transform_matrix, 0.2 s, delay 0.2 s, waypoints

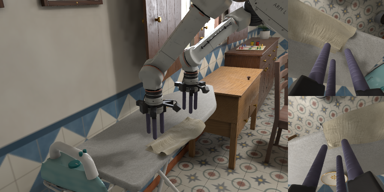R 607 -37 950, 2 0 -100, -49 87 -1, 45. L 627 243 950, 2 0 -100, -50 87 -1, 45. Camera 157 949 1411, 55 -76 -34, -82 -57 -7
right matrix: -0.869 -0.495 0.021 0.607 -0.495 0.869 0.003 -0.037 -0.020 -0.008 -1.000 0.950; gripper: 0.045
left matrix: -0.868 -0.496 0.016 0.627 -0.496 0.868 -0.003 0.243 -0.013 -0.010 -1.000 0.950; gripper: 0.045

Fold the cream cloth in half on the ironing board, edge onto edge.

right matrix: -0.866 -0.494 0.070 0.607 -0.495 0.869 0.004 -0.037 -0.063 -0.031 -0.998 0.956
left matrix: -0.866 -0.495 0.075 0.627 -0.497 0.868 0.000 0.243 -0.065 -0.037 -0.997 0.956
